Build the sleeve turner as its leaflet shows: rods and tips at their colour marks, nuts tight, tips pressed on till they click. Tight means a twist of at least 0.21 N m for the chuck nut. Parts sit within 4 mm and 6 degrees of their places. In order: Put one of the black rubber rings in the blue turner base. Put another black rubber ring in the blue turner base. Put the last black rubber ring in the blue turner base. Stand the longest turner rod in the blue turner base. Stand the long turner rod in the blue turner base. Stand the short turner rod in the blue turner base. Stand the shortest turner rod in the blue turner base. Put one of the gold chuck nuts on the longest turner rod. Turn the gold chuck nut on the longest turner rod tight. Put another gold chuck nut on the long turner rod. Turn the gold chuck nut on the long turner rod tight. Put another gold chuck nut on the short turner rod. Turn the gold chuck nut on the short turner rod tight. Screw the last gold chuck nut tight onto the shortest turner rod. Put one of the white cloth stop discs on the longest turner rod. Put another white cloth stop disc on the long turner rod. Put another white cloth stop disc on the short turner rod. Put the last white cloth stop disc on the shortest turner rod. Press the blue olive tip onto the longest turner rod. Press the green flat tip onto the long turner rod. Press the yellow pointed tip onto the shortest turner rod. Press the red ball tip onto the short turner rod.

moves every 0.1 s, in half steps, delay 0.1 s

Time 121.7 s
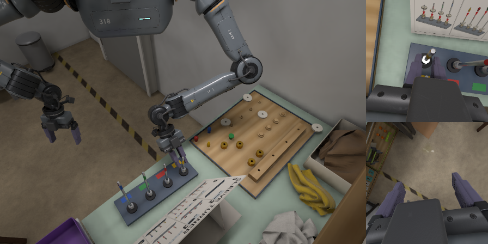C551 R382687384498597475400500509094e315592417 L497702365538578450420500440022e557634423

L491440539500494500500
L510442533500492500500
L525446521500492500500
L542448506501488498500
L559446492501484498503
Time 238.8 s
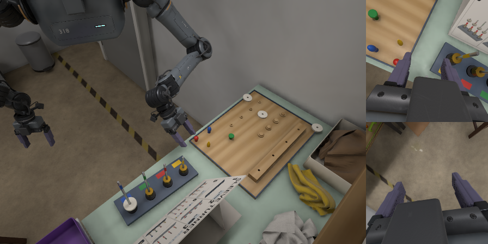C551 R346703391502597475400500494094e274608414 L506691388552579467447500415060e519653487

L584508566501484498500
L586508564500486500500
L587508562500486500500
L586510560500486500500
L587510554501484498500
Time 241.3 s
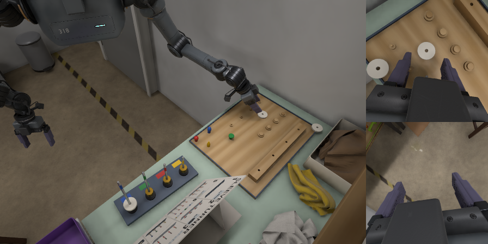C551 R345703391502597475400500494094e274608414 L588703441561579495491501400060e494664512

L533542496
L535542497
L530536499
L520526498
L509514499
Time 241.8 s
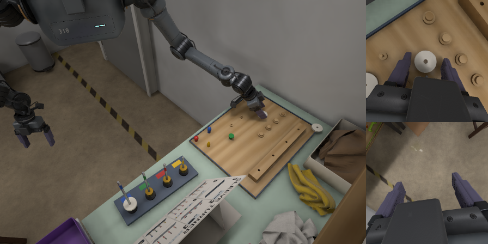C551 R346703391502597475400500494094e274608414 L597713440561579495491500400060e498664506

L503504499
hold
L500500500500500500460
L500500500500500500460
L500500500500500500460
hold
L500500500500500500460
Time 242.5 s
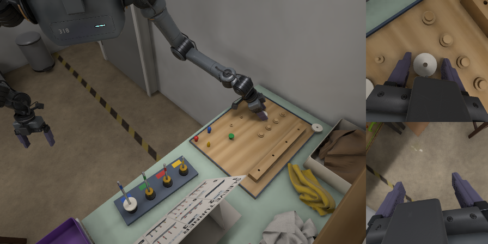C551 R345703391502597475400500494094e274608414 L598715440561579494490500400060e499664505

L500500500500500500490
L500500500500500500490
L500500500500500500490
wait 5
L500490500
L500478500
L495462496
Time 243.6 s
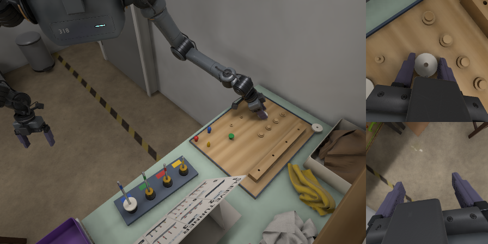C551 R345703391502597475400500494094e274608414 L598715440561579494490500400045e499664505

L485448489500502500500
L468448475500506500500
L452458461500508500500
L435468449500512500500
L425472441500514500500
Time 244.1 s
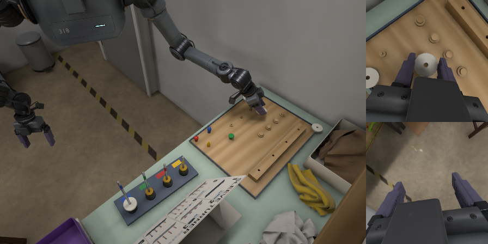C551 R346703391502597475400500494094e274608414 L591702435561579492487500401045e497664506

L420472438500514500500
L421472434500516500500
L423472433500516500500
L423472433500516500500
L421472434500514500500
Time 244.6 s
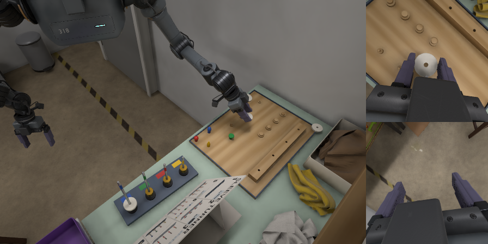C551 R345703391502597475400500494094e274608414 L569694418559579483473500404045e498663508

L419472433499514502500
L421472432499516502500
L420472431500516500500
L419474433500516500500
L418474435500516500500
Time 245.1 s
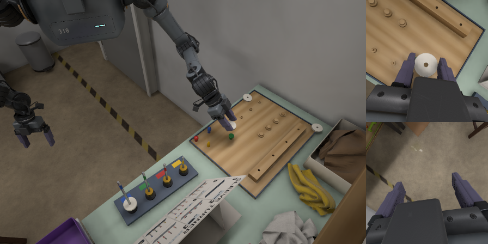C551 R345703391502597475400500494094e274608414 L549687401556579476461500408045e506660501

L418472435499516502500e507502446
L420470436499514502500e499504441
L420472438499514502500e495504437
L421472438500516500500e496502435
L422474436500516500500
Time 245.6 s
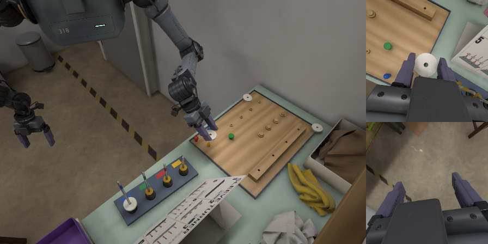C551 R345703391502597475400500494094e274608414 L524679382552579467447500415045e510660486

L421472434500516500500
L421472434500516500500
L421472434499516502500
L421472434499514502500
L419472433500514500500
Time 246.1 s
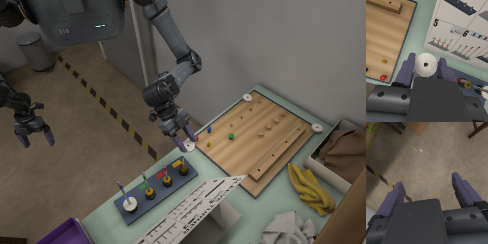C551 R346703391502597475400500494094e274608414 L502671364547579460435500424045e505659466

L418472435500516500500
L418474437500516500500
L419476439500514500500
L423476441499514502500
L437486450499514502500
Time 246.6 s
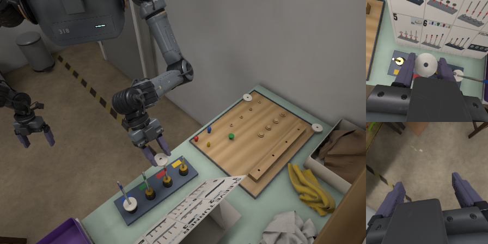C551 R345703391502597475400500494094e274608414 L479664347541579454425501434045e495655446

L451498463498510499500
L470510482498506499500
L485512493
L494510498
hold
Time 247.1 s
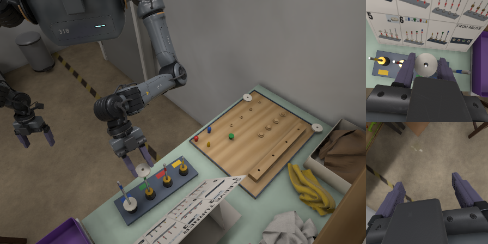C551 R346703391502597475400500494094e274608414 L467663338537579451420500440045e489653439

hold
hold
L499506502
L499510502
L499514502
L500516500
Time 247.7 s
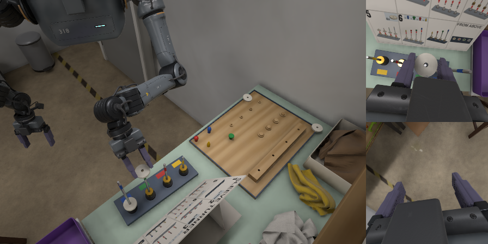C551 R345703391502597475400500494094e274608414 L467665338537579451420500440045e489653439

L500512500
hold
hold
hold
L500508500
L500522500
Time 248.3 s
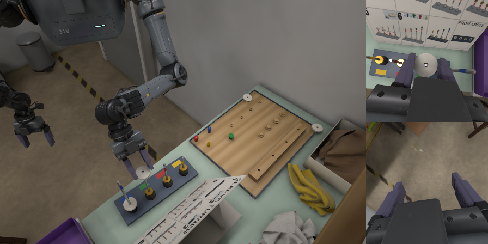C551 R345703391502597475400500494094e274608414 L467667338537579451420500440045e489653440

L500542500
L502560501
L500574500
L498584499
L500586500
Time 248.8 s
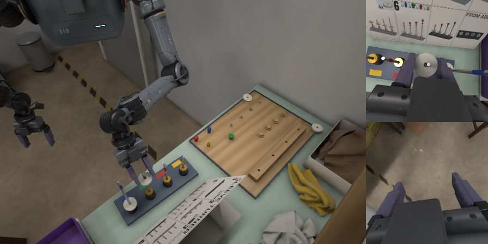C551 R346703391502597475400500494094e274608414 L467680338537579451420500440045e491654442

L502582501
L499566502
L500548500
L500532500
L500520500
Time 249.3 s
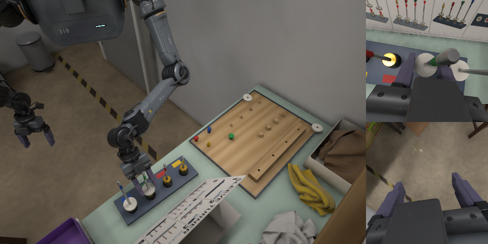C551 R345703391502597475400500494094e274608414 L467700338537579451420500440045e492655444

L500510500
hold
hold
L500500500500500500514
hold
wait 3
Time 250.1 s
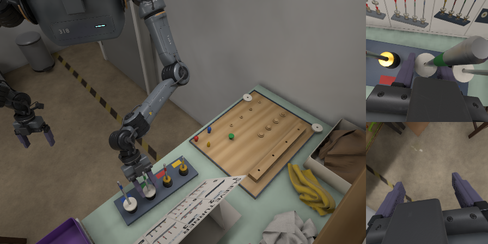C551 R346703391502597475400500494094e274608414 L467703338537579451420500440045e491655444

hold
L500498500
L496494505
L490486511
L481474525
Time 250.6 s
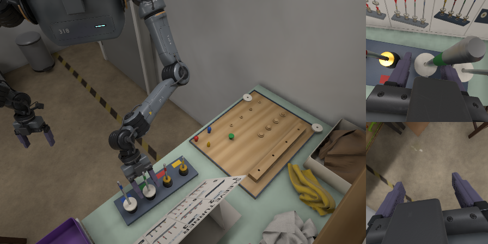C551 R346703391502597475400500494094e274608414 L467703339537579451420500440059e492655444

L477464539
L484464547502498501500
L501472553502496501500
L529482560502492501500
L554494566504490499500
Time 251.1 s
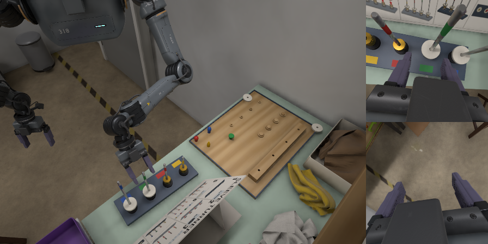C551 R345703391502597475400500494094e274608414 L463694349537579451421500439059e496657449

L567502573504488499500
L572504576504486501500
L575506578504486501500
L575508578502486501500
L575508578502486501500
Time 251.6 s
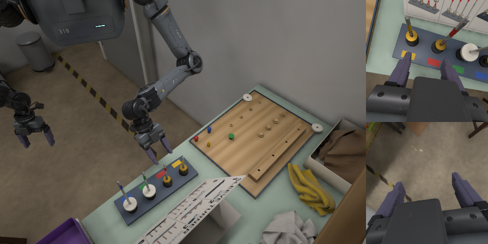C551 R346703391502597475400500494094e274608414 L481694369542581458428501431059e508658468

L575506578504486501500e522496587
L575504579504486499500e515496589
L575504579504486499504e512492586
L575506578504486501500e505490586
L575506578504486501500e495492585
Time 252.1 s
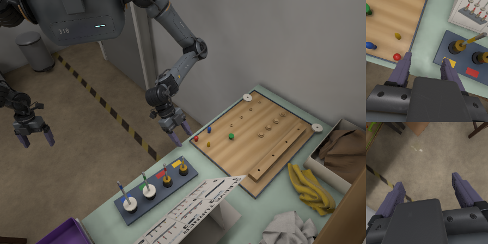C551 R345703391502597475400500494094e274608414 L502695391546582466438503422059e514657492

L574506577504486501500e487494584
L574506577502486501497e473496582
L574506577503486499500e459500579
L575504578504486499500e443508570
L576504576504486501500
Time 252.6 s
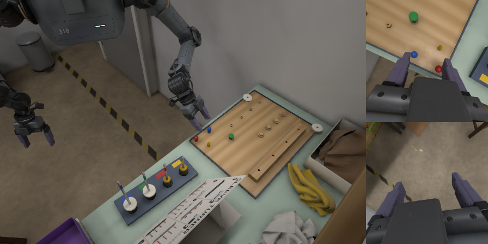C551 R346703391502597475400500494094e274608414 L523697412548584475448504415063e507656516

L576504576502486501500
L574506577503486499500
L572506581504484499500
L574506581504486501500
L575506579504486501500
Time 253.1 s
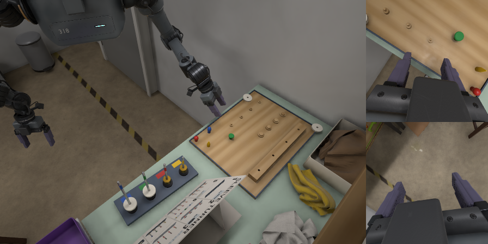C551 R345703391502597475400500494094e274608414 L544698434550585484460507409061e482663526

L571506578504486501500
L575504579503486499500
L572504576503486499500
L568504569504486501500
L559502557504488501500
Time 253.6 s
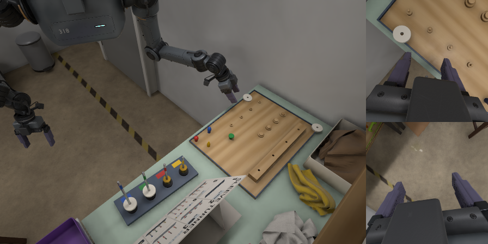C551 R346703391502597475400500494094e274608414 L565700457551586493472509404061e464670513

L548500545502492501500
L534500532500494500500
L519500519
L508500509
hold
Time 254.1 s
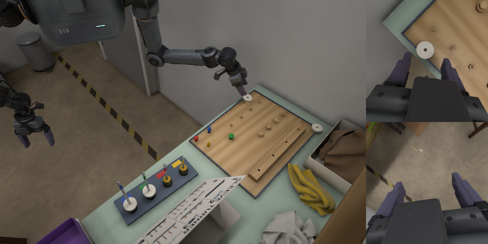C551 R346703391502597475400500494094e274608414 L576700469550586498479510403061e467672504

hold
L505508497
L513516498502498501500
L522530499
L527542501
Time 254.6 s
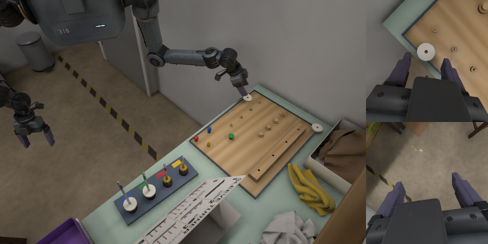C551 R345703391502597475400500494094e274608414 L577701469551586499479511403061e469672505

L528548499
L524546497
L520534498501500498500
L513520500
L506510502
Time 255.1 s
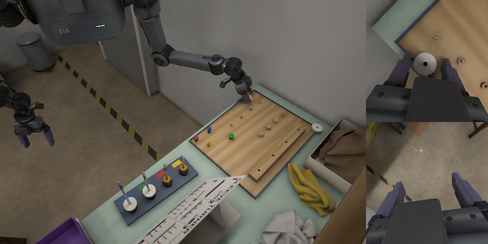C551 R346703391502597475400500494094e274608414 L585713468551586500480511403061e474671505

hold
hold
L500498500500500500460
L499500502500500500460
L500500500500500500460
hold
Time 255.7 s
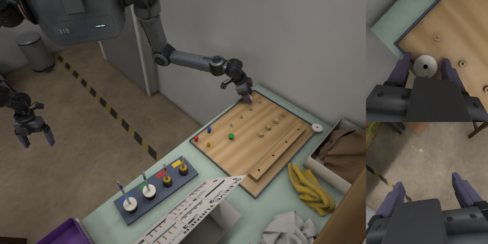C551 R346703391502597475400500494094e274608414 L585715468551586500480512403061e474671505

L500500500500500500460
L500500500500500500490
L500500500500500500490
L500500500500500500490
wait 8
L500490500
L498480499
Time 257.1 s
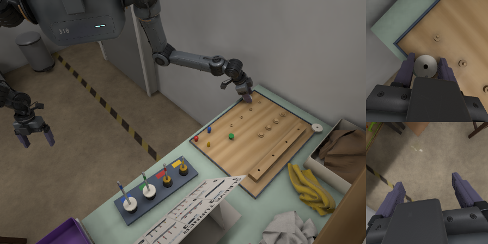C551 R346703391502597475400500494094e274608414 L585715468551586500480512403047e474671505

L496464494
L490450486500502500500
L477452469498506499500
L463462452498508499500
L448472434498510499500
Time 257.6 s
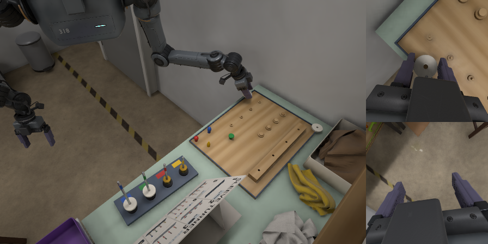C551 R346703391502597475400500494094e274608414 L581703463551586498477511403047e473672504

L438474425496514499500
L433474421496516501500
L431476420496514501500
L432478419496514499500
L435480417496514499500
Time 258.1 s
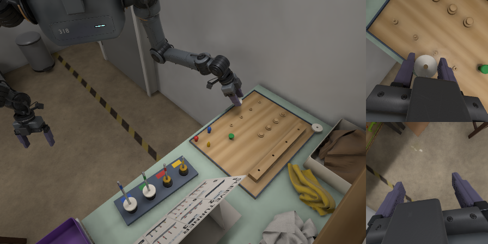C551 R345703391502597475400500494094e274608414 L563696443551585489466508406047e472671510

L437478418496514499500
L437476418496516499500
L435472417496516501500
L435470417496514501500
L435472417496514499500
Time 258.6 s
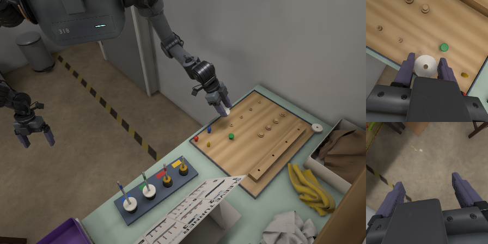C551 R345703391502597475400500494094e274608414 L545690420550584479453506412047e485667515

L434476419496516499500
L432478419496516501500e535498451
L430478418496514501500e530500440
L433476417496514499500
L435476417496516499500
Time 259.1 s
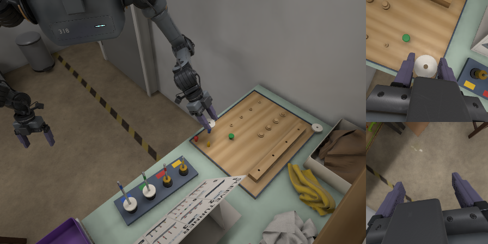C551 R345703391502597475400500494094e274608414 L526683398547583470442504419047e500664504

L437476418497516501500
L435476417497514501500
L432474419496514499500
L435472422496514499500
L433474423496514499500
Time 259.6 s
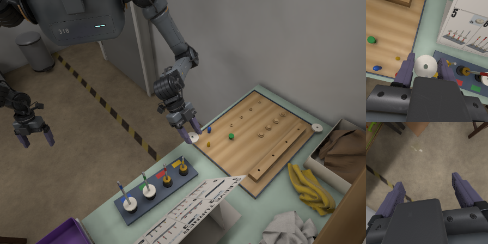C551 R345703391502597475400500494094e274608414 L507676376544581461431502428047e504663483

L428476424496516499500
L431476422496516501500
L436478426496514501500
L445488438496512499500
L457500450498508499500
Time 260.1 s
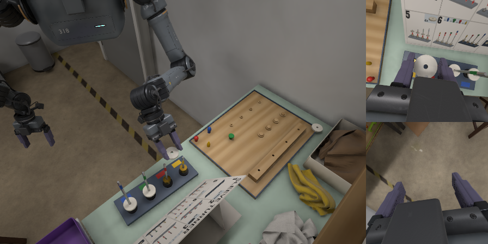C551 R345703391502597475400500494094e274608414 L489670355538579453422501438047e499661461

L475510468497506501500
L489516484
L495512496
L498504499
hold
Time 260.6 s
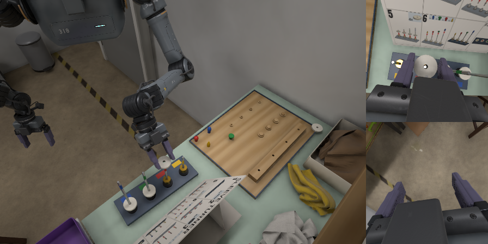C551 R346703391502597475400500494094e274608414 L483672349537579451420500440047e497659455

hold
L501506503
L499514502
L499516502
L502514501
L502510501
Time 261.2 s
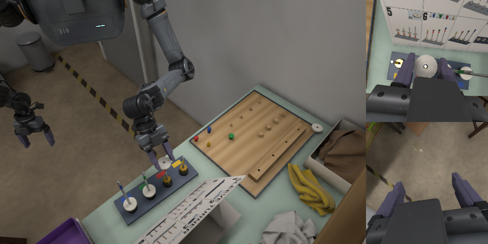C551 R345703391502597475400500494094e274608414 L483675350537579451420500440047e498659456

hold
hold
L500500500
L500502500
L500510500
L500522500
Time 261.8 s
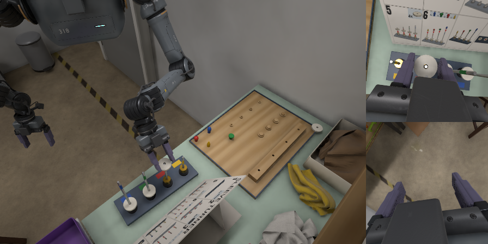C551 R345703391502597475400500494094e274608414 L483676350536579450420500440047e498659457

L499542502
L499560502
L500576500
L500580500
L498568499
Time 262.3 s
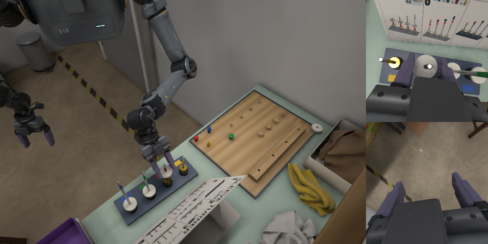C551 R345703391502597475400500494094e274608414 L483692350537579451420500440047e500659459

L498552499
L501536498
L501524498
L500512500
hold
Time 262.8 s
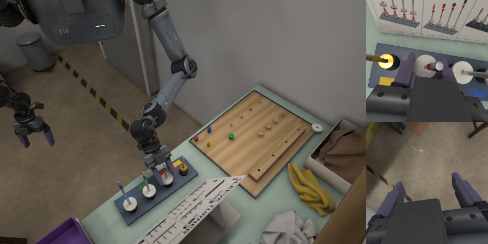C551 R345703391502597475400500494094e274608414 L483703349537579451420500440047e500659459

hold
L500500500500500500514
L500500500500500500513
hold
hold
hold
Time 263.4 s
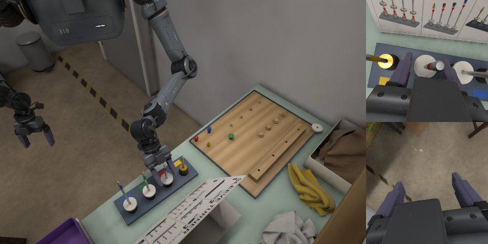C551 R345703391502597475400500494094e274608414 L483703349537579451420500440061e501659459

hold
L497496503
L492490510
L484478522
L475462536
